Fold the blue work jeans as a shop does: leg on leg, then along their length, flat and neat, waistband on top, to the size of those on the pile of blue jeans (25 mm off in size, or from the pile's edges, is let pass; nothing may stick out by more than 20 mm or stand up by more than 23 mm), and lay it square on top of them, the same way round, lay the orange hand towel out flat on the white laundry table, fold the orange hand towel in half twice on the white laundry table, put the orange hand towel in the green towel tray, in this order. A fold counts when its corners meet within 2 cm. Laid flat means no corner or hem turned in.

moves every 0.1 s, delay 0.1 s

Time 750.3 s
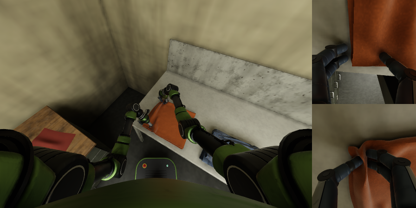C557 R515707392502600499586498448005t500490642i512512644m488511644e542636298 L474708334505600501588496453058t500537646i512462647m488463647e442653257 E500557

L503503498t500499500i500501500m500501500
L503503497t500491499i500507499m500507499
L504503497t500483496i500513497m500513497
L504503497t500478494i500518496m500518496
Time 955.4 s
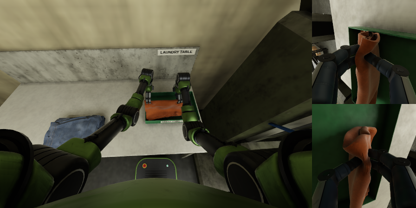C557 R544679374510591459524458412007t500489643i512513646m488513646e548638295 L482680371498576435502565576005t500508642i512486646m488487646e459623312 E500557

R501511507503500501500 L500512507507500500500
R501511508504500501500 L500512507507500500500
R501511507 L500511506508500500500
R501510507503501501500 L501510505507500500500
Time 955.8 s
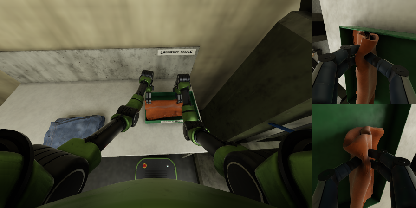C557 R545683376509592462524461411007t500489643i512513645m488513646e548638295 L482684374498580440502560580005t500509642i512486646m488487646e459623311 E500557

R501509506503501501500 L501508505506500500500
R500506504 L501506504505500500500
R500505503503500500500 L500504503504500500500
hold
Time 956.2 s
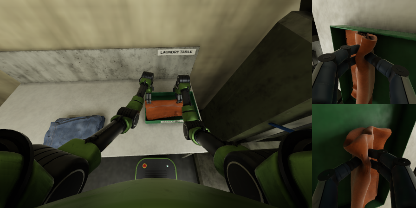C557 R545686379508593465523464410007t500489643i512513645m488513646e548638295 L483687376498584446502554584005t500509642i512487646m488487646e459625309 E500557

hold
hold
R499499499
hold
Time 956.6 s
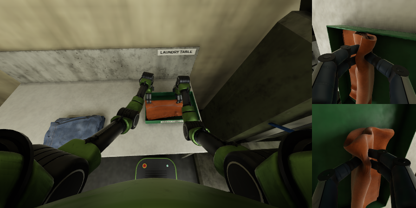C557 R545687380508594467523466409007t500489643i512513645m488513646e548638295 L483688377498585448502552585005t500509642i512487646m488487646e459625309 E500557

hold
R500500500 L500499500
L500499502
R500501501 L501499504
R500501502501501501500 L501500506500499500500
R500503504 L501501508
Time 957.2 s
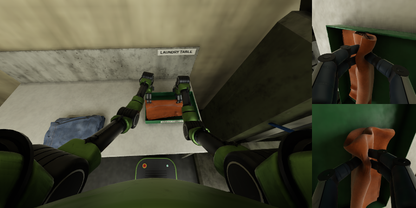C557 R545688380508594466523466409007t500489643i512513645m488513646e548638295 L483688378498585447502553585005t500509642i512487646m488487646e459624310 E500557

R501505505502502501500 L501502509501499500500
R501507506503501501500 L501504509504499500500
R501508505503501501500 L501506508507500499500
R501508505504501501500 L501508507508500499500
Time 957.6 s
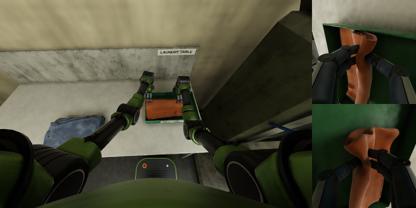C557 R545689382506595468522467408007t500489643i512513645m488513646e548637296 L484689381498585448501552585005t500509642i512487646m488487646e460621313 E500557

R502509506 L501509506508500500500
R502509506504500500500 L501509506508500500500
R502510507504500500500 L501510506508500500500
R501510506504500501500 L501511505509500500500
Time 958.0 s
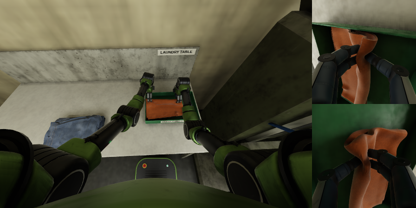C557 R546693384505596471521471407007t500489643i512513645m488513645e549637296 L484692384499590456501544590005t500509643i512487646m488487646e460623311 E500557

R501510506504501501500 L501511505510500500500
R501509506504501501500 L500511504510500500500
R501509506505501501500 L500510504510500500500
R500509506504501501500 L500509504510500500500
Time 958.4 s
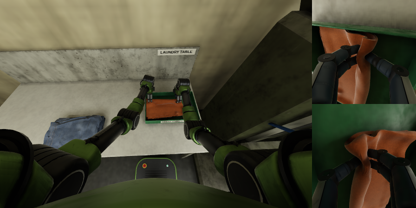C557 R546696387504597475521475406007t500488643i512513645m488513645e549637296 L485696386499594465501535594005t500510643i512487646m488487646e459627307 E500557

R500509506504501501500 L501509504511500500500
R500509507505501501500 L501510503511500500500
R500509506505500501500 L501510502510499500500
R500509505505500501500 L500509501509500500500
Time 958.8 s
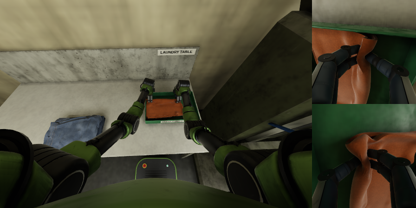C557 R547699389503598480520479404007t500488643i512513645m488513645e550637296 L485700388499597476502524597005t500510643i512487646m488488646e459631303 E500557

R500507504504500501500 L499508500507500500500
R500506503504501500500 L499506501506500500500
R500504502503501500500 L499505500505500500500
hold
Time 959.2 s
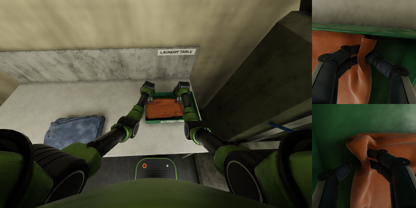C557 R547702391502599484520484403007t500488643i512512645m488512645e550638296 L485703389499599484501516599005t500510643i512488646m488488645e458634299 E500557

R500501500
hold
hold
hold
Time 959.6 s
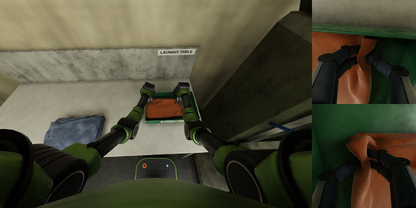C557 R547703392502599486519485403007t500488643i512512645m488512645e550638295 L485704389499599487501513599005t500510643i512488646m488488645e458635298 E500557

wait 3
R500498500t500512494i500490496m500490496 L499498501t500488494i500511496m500511496
R500497501t500505498i500496499m500496499 L499497502499500499500t500495498i500505498m500505498
R500494503t500488501i500511501m500511501 L500495504t500512502i500491501m500490501
R500493503t500492502i500507502m500508502 L500492504t500509502i500494501m500494501
R500489503t500483502i500516501m500516501 L501489503t500518502i500485501m500485501
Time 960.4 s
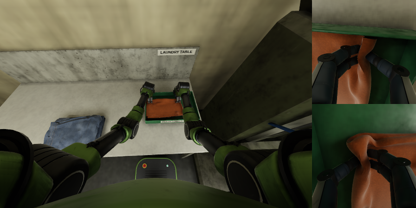C557 R547702392502599486519486403012t500485644i512514645m488514646e550638296 L485703390499599486502514599009t500513644i512486646m488486646e458634299 E500557

R500486501t500479501i500519501m500518501 L501486502t500521500i500481500m500481500
R500481500t500485500i500515500m500514500 L501481500t500516500i500484500m500484500
R500476499t500499500i500502500m500502500 L501476499t500501500i500498500m500498500
R500471497t500498500i500504500m500505500 L501472496t500502500i500496500m500496500
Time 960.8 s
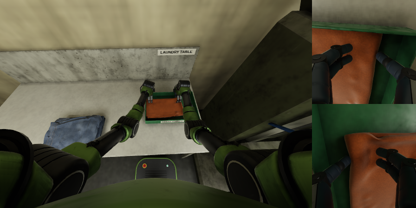C557 R547698393502599486519486403051t500464646i512533647m488532647e550637296 L485699391500599486502514599049t500534645i512468647m488468646e458633300 E500557

R500467494t500497500i500504500m500505500 L501468494t500504500i500495500m500495500
R500465488 L501465488
R501464482 L501464482
R501466475m500501500 L500466474
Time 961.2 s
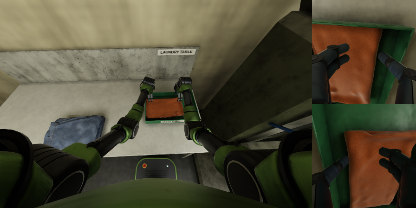C557 R547689392502599486519486403058t500462646i512536647m488537647e550638295 L486690389500599486501514599057t500537645i512464647m488464646e458635298 E500557

R500469468 L500470468
R500474463 L500475463
R499480459 L501481461
R499487460 L501487461
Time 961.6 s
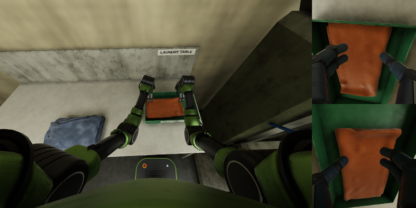C557 R547678383502599487519486403060t500461646i512538647m488538647e550642288 L486679381500599487502513599060t500539645i512462647m488462646e457639292 E500557

R499492463 L501492464
R499496474 L501495474
hold
hold
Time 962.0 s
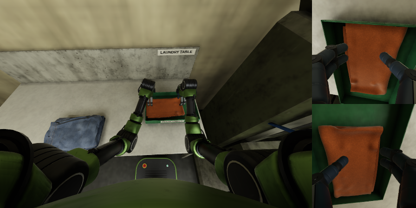C557 R547675372502599486519486403060t500461646i512538647m488538647e550646279 L486676369500599487502513599060t500539645i512462647m488462646e455644284 E500557

hold
hold
R500499499
R500498495t500497500i500503500m500503500 L499498495t500503500i500497500m500497500
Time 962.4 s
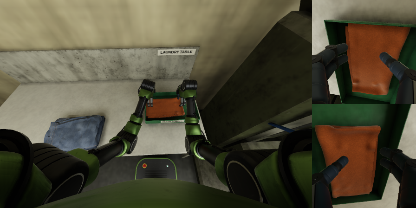C557 R547675370502599486519486403060t500461646i512538647m488538647e550647278 L486676368500599486501514599060t500539645i512462647m488462646e455644283 E500557

R500496490500499500500 L498496490
R501493482500498500500t500492500i500508500m500508500 L496493482500501500500t500508500i500492500m500492500
R501490474t500493500i500507500 L495490475501502500500t500507500i500493500m500493500
R501486465500497500500t500493500i500507500m500507500 L494486466t500507500i500493500m500493500
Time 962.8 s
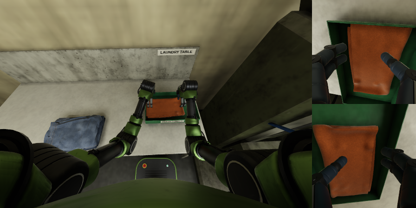C557 R547674368502599486520486403066t500458646i512541647m488541647e550647277 L486675366500599486502514599066t500542645i512459647m488459646e455645281 E500557

R500483456500497500500t500489500i500512500m500511500 L493483457500503501500t500511500i500489500m500489500
R500480451500496500500t500493500i500508500m500507500 L492480450500503501500t500507500i500493500m500493500
R500479449500496500500t500487500i500513500m500513500 L492480447500503501500t500513500i500487500m500487500
R500480448500495500500t500494500i500506500m500506500 L492480446499503500500t500505500i500494500m500495500
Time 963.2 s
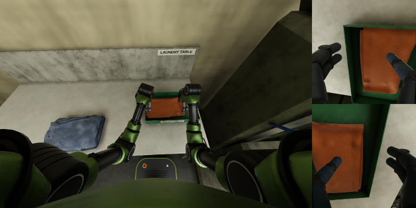C557 R547669356503599487523486404088t500447646i512552647m488552647e550650268 L484670354499599487505513599088t500553646i512448647m488448647e452649272 E500557

R500480447499495500500t500488500i500512500m500512500 L492479446499503500500t500512500i500488500m500488500
R500482449499496500500t500487500i500512500m500513500 L492480449499503500500t500516500i500484500m500483500
R500483454499496500500m500511500 L493482455499503500500m500485500
R500486462t500491499i500509499m500509499 L494486463
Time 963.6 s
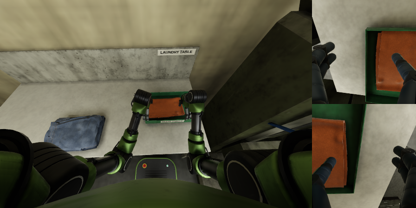C557 R547663339503599487528487405114t500434646i512565647m488565647e551653256 L481664337498599487508513599115t500566646i512435647m488435647e448652262 E500557

R500488471 L496489472499502500500
R500492480499498500500t500497500 L497493481
R500495489
Rm500501500
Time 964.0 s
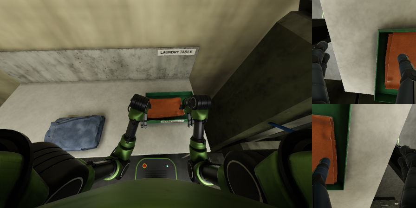C557 R547659329504599487531486406126t500425645i512573646m488573647e551653250 L479660327498599487510513599126t500575646i512426647m488426647e446653257 E500557

R500499498500500500500
hold
hold
hold
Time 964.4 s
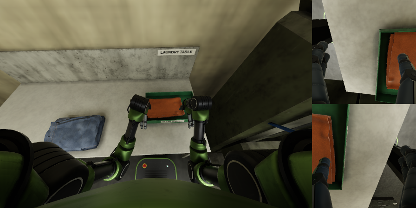C557 R547659328504599487532486406126t500425646i512574646m488574646e551653249 L479659326498599486510514599126t500575646i512426647m488426647e446653256 E500557

hold
hold
L500500499
hold
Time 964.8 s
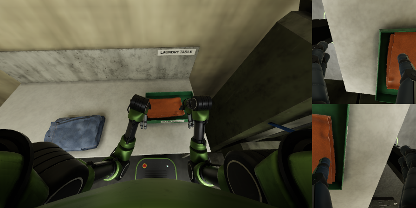C557 R547659328504599487532486406126t500425646i512574646m488574647e551653249 L479659326498599486510514599126t500575646i512426647m488426647e446653256 E500557

hold
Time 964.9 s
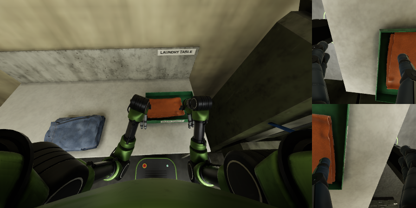C557 R547659328504599487532486406126t500425646i512574646m488574647e551653249 L479659326498599486510514599126t500575646i512426647m488426647e446653256 E500557

R500499499
done
